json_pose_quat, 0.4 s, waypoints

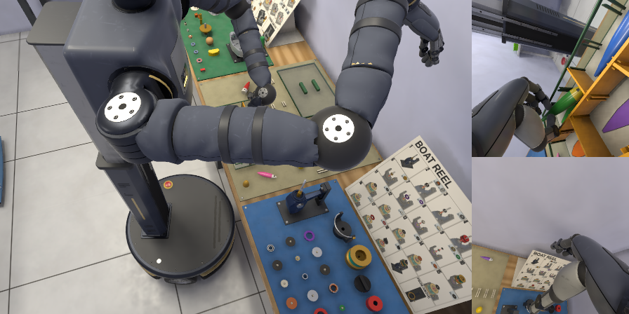R 593 -9 1302, 0 0 -100, 100 0 0, 96, tips 15 -12 123, 21 106 124, 4 106 125, -13 107 122, -28 104 102. L 265 54 805, 10 -55 -83, 96 26 -5, 2, tips 17 -34 106, 18 -57 108, 6 -45 66, -10 -42 59, -21 -40 53. Base. Camera 229 -564 1764, 2 53 -85, 100 0 3
{"right": {"position": [0.593, -0.009, 1.302], "rotation": [0.000, -0.707, -0.707, 0.000], "gripper": 0.096, "thumb": [0.015, -0.012, 0.123], "index": [0.021, 0.106, 0.124], "middle": [0.004, 0.106, 0.125], "ring": [-0.013, 0.107, 0.122], "little": [-0.028, 0.104, 0.102]}, "left": {"position": [0.265, 0.054, 0.805], "rotation": [0.216, 0.576, 0.763, -0.196], "gripper": 0.002, "thumb": [0.017, -0.034, 0.106], "index": [0.018, -0.057, 0.108], "middle": [0.006, -0.045, 0.066], "ring": [-0.010, -0.042, 0.059], "little": [-0.021, -0.040, 0.053]}, "base": [0.000, 0.000, 0.000]}

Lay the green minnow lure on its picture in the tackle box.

{"left": {"position": [0.266, 0.054, 0.804], "rotation": [0.216, 0.576, 0.764, -0.196], "gripper": 0.000, "thumb": [0.018, -0.038, 0.104], "index": [0.019, -0.054, 0.106], "middle": [0.007, -0.045, 0.065]}}
